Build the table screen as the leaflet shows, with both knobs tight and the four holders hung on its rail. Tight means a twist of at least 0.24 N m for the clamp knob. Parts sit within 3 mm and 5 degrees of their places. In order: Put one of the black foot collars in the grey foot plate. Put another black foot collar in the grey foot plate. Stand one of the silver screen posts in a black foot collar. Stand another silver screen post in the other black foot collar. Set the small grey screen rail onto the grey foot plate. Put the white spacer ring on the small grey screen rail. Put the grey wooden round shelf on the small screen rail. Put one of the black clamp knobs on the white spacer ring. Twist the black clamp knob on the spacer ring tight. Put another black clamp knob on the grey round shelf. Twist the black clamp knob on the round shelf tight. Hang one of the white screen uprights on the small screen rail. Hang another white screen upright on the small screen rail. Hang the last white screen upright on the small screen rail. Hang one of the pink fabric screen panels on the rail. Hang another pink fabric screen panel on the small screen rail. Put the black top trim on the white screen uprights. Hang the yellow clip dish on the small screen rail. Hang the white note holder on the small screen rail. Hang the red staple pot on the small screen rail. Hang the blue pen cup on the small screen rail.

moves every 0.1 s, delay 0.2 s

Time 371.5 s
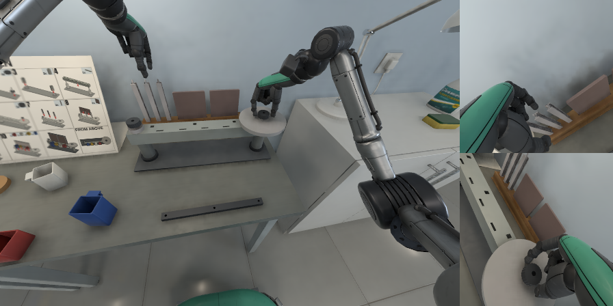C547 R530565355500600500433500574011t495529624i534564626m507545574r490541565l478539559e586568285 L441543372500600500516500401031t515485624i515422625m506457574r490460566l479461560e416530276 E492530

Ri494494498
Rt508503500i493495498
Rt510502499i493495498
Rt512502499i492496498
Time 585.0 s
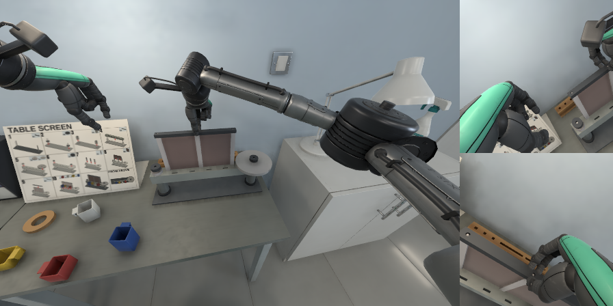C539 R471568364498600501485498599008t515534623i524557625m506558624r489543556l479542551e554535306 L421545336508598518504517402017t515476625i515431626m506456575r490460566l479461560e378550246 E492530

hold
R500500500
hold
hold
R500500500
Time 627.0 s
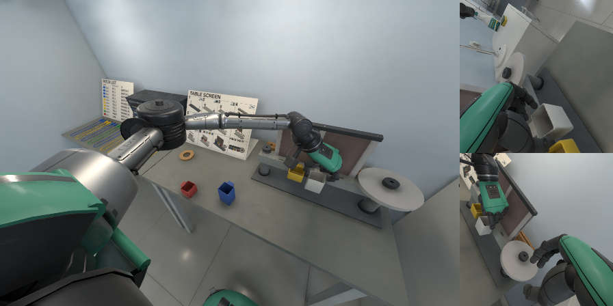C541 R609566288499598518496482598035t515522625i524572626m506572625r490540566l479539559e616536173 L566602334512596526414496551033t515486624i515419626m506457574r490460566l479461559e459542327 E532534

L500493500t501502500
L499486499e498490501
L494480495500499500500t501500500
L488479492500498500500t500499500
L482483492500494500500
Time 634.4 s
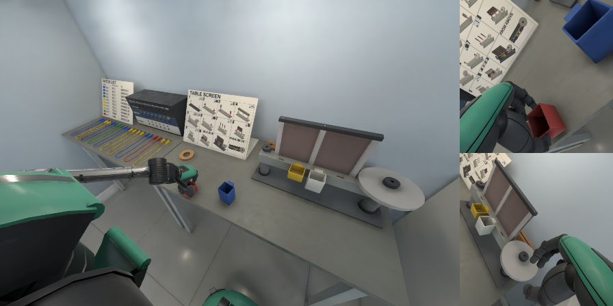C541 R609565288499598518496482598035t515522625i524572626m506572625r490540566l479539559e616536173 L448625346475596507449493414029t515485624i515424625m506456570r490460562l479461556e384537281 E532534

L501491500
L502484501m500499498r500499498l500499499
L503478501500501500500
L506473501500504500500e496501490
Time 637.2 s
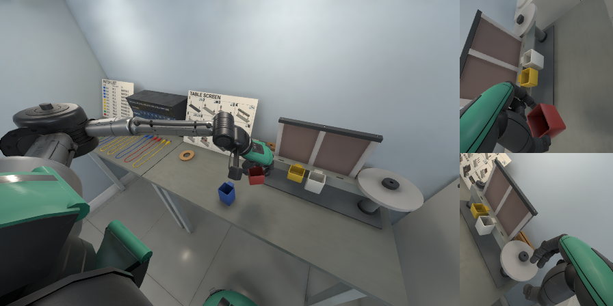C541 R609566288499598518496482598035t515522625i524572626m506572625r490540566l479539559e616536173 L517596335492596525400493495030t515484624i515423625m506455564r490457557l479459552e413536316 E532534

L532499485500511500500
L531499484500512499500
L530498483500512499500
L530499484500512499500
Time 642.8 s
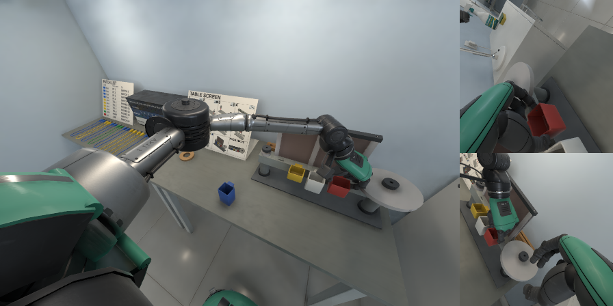C541 R609566288499598518496482598035t515522625i524572626m506572625r490540566l479539559e616536173 L580602326508596527413493549027t515483624i515425625m506455564r489457557l479458552e474541324 E532534

Lt500495500i500505500
Lt500498500i500502500
Lt500501500i500499500
Lt500501500i500499500
Lt500502500i500498500
Lt500502500i500498500m500500501r500500501l500500501
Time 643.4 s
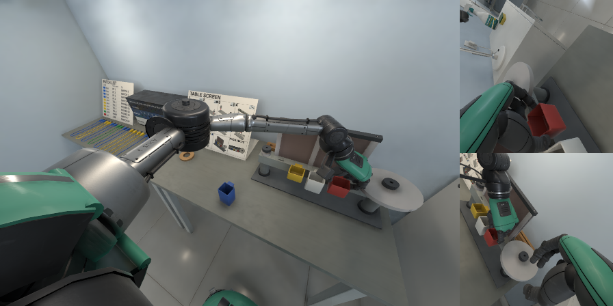C541 R609566288499598518496482598035t515522625i524572626m506572625r490540566l479539559e616536173 L580602326508596527413493549028t515483624i515424625m506455564r489457557l479458552e474541324 E532534

Lt500502500i500498500
Lm500501505r500502504l500501503
Li500499500m500500506r500501505l500501504
Li500499500m500500506r500501505l500501504
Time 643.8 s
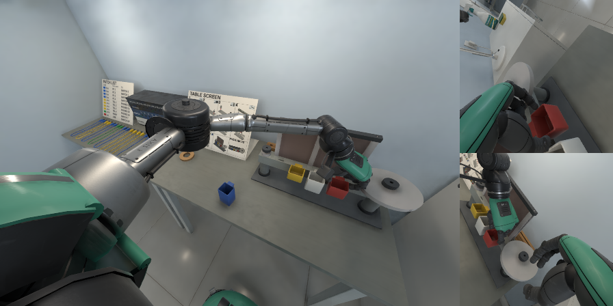C541 R609566288499598518496482598035t515522625i524572626m506572625r490540566l479539559e616536173 L580602326508596527413493549032t515486624i515421625m506455565r489457558l479459553e474541324 E532534

Lm500500505r500501504l500501504
Lr501501503l500501503
hold
L500499500r500500501
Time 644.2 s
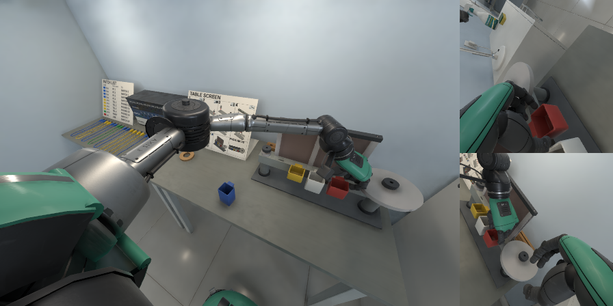C541 R609566288499598518496482598035t515522625i524572626m506572625r490540566l479539559e616536173 L580602326508596527413493549033t515486624i515420625m506456572r490459563l479460557e474541324 E532534

L500493500
L499487499
L494482496
L487481493
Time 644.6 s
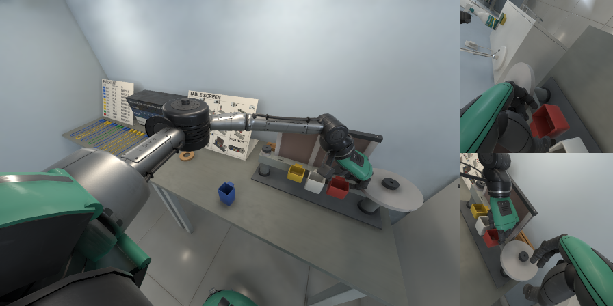C541 R609566288499598518496482598035t515522625i524572626m506572625r490540566l479539559e616536173 L580601326508596527413493549033t515486624i515420625m506456574r490460565l479461559e474541324 E532534

L480485493499501500500e480489506
L476493495
L472498499499502499500
L468499501499502499500
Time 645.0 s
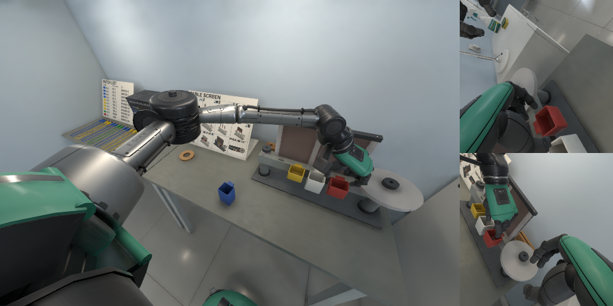C541 R609566288499598518496482598035t515522625i524572626m506572625r490540566l479539559e616536173 L576595323508596527413494549033t515486624i515420625m506456574r490460566l479461559e469537326 E532534

L463498504499502499500
L461498505499502500500
L460499506498502500500
L461500506498502500500e461499497
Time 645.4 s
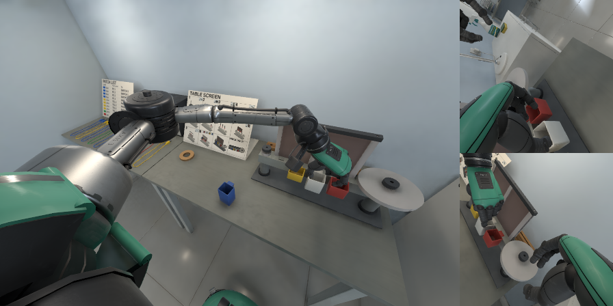C541 R609566288499598518496482598035t515522625i524572626m506572625r490540566l479539559e616536173 L561593324511596526415496552033t515486624i515420625m506456574r490460566l479461559e455537327 E532534

L460500508499502500500
L461499509499502500500
L462499508499502499500
L463500506499502499500
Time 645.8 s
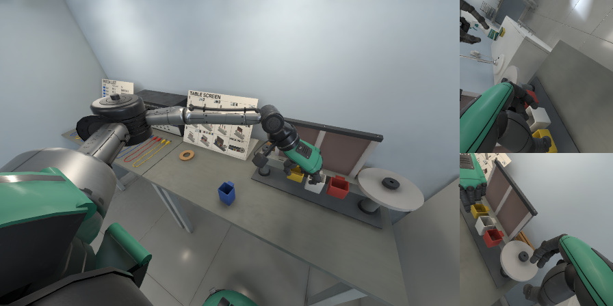C541 R609566288499598518496482598035t515522625i524572626m506572625r490540566l479539559e616536173 L544593326512596524416497554033t515486624i515420625m506456574r490460566l479461559e439537326 E532534

L463502506499502500500
L464502506499502500500
L464504506499502500500
L462505507499502500500
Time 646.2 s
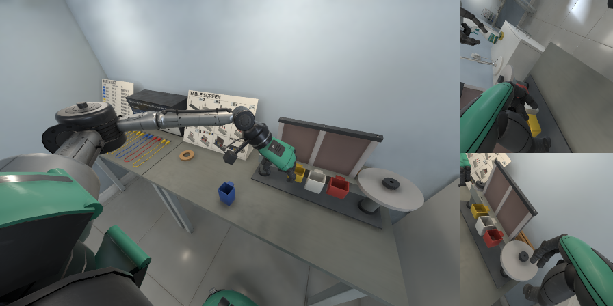C541 R609566288499598518496482598035t515522625i524572626m506572625r490540566l479539559e616536173 L531593329514596523417499556033t515486624i515420625m506456574r490460566l479461559e424538322 E532534

L461506507499502500500
L461507508499501499500
L463509507498502499500
L465509508
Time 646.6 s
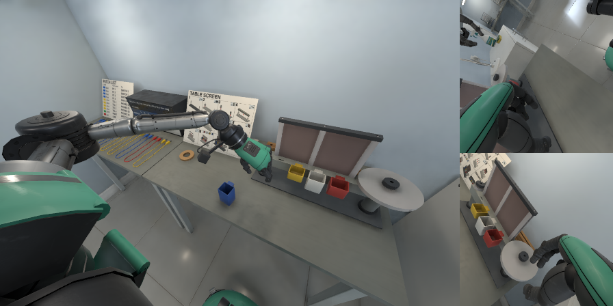C541 R609566288499598518496482598035t515522625i524572626m506572625r490540566l479539559e616536173 L514596332516596521419500559033t515486624i515420625m506456574r490460566l479461559e411539314 E532534

L467510507499502500500
L469510506499502500500
L472512505
L475514505499501500500
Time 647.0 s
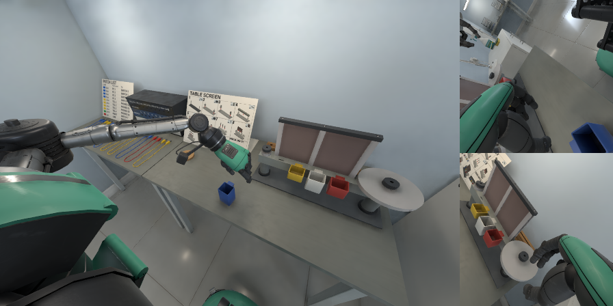C541 R609566288499598518496482598035t515522625i524572626m506572625r490540566l479539559e616536173 L500600334518596519421502561033t515486624i515420625m506456574r490460566l479461559e401539307 E532534

L480518503
L484520501
L489519500
L494514501
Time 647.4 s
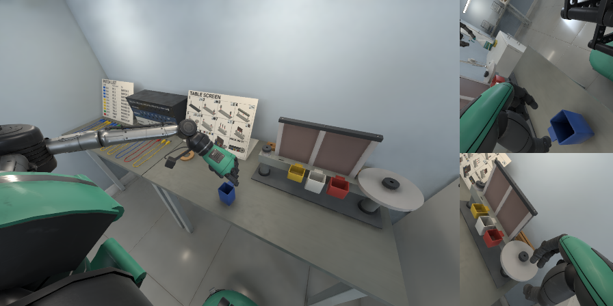C541 R609566288499598518496482598035t515522625i524572626m506572625r490540566l479539559e616536173 L490606336518597518422503562033t515486624i515420625m506456574r490460566l479461559e397538302 E532534

L497507501
L499502500
hold
hold
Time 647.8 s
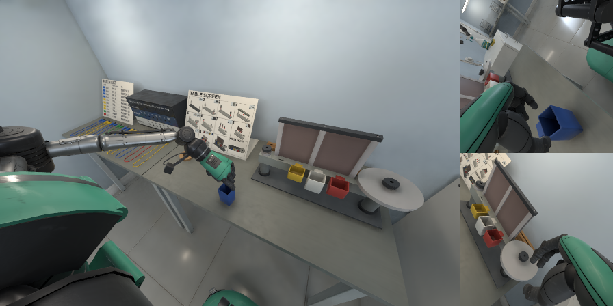C541 R609566288499598518496482598035t515522625i524572626m506572625r490540566l479539559e616536173 L488611336518597518422503562033t515486624i515420625m506456574r490460566l479461559e396539301 E532534

L500501500t500504500i500496500
L500503500
L500505500
L501506500
L501506500
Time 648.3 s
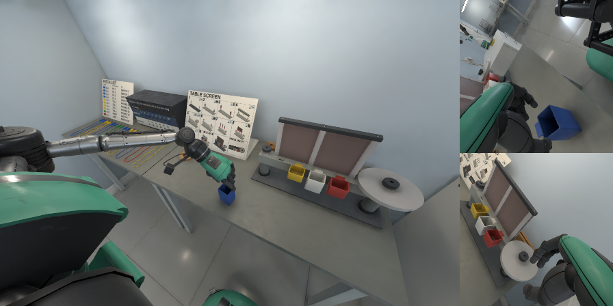C541 R609566288499598518496482598035t515522625i524572626m506572625r490540566l479539559e616536173 L487612336518597518422503562038t515489624i515417625m506456574r490460566l479461559e396539301 E532534

L500506500
L500505501
L500505500
L500506500
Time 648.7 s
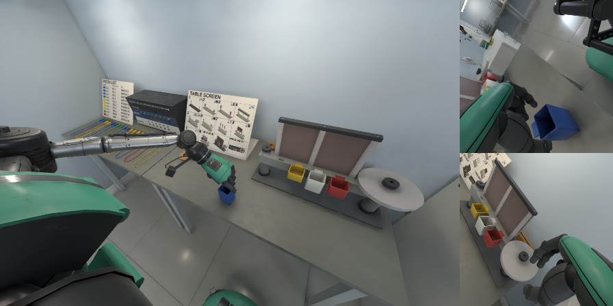C541 R609566288499598518496482598035t515522625i524572626m506572625r490540566l479539559e616536173 L488615336518597518422503562038t515490624i515416625m506456574r490460566l479461559e397539302 E532534

L499506500
L500505500
L500504499
hold
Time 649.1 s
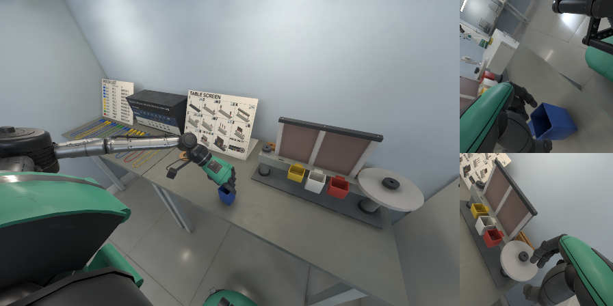C541 R609566288499598518496482598035t515522625i524572626m506572625r490540566l479539559e616536173 L488617336518597518421503562038t515490624i515416625m506456574r490460566l479461559e397540303 E532534

hold
hold
Lt500494500i500505500
hold
Li500505500
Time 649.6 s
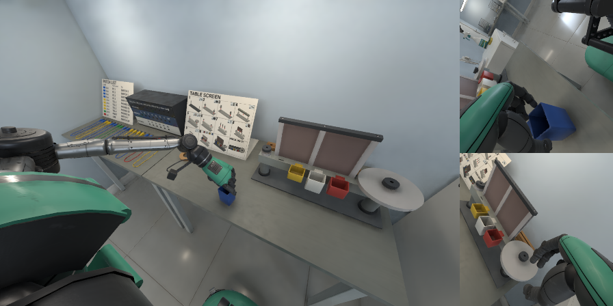C541 R609566288499598518496482598035t515522625i524572626m506572625r490540566l479539559e616536173 L488618336518597518422503562038t515490624i515417625m506456574r490460566l479461559e397540303 E532534

Lt501496500i500505500
Lt500497500i500505500
Lt500499500i500502500
Lt500494499i500506499m500500498r500500498l500500498
Li501506499m500500497r500500497
Lt501492499i501507499m500500497l501500497
Lm500500497r500500497
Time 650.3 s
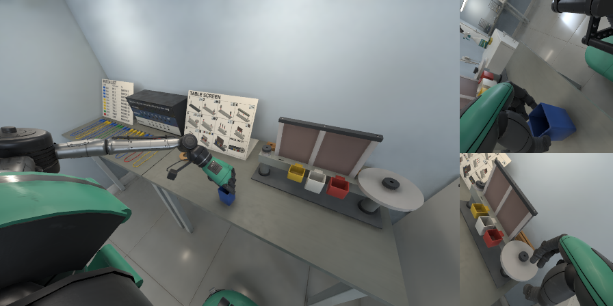C541 R609566288499598518496482598035t515522625i524572626m506572625r490540566l479539559e616536173 L488618336518597518422503562030t515485624i515423625m506456573r490460565l479461559e397540303 E532534

Lm500500497r500500497l501500498
Lm500500497l500500498
Lm500500497r500499497l500500498
L500497500
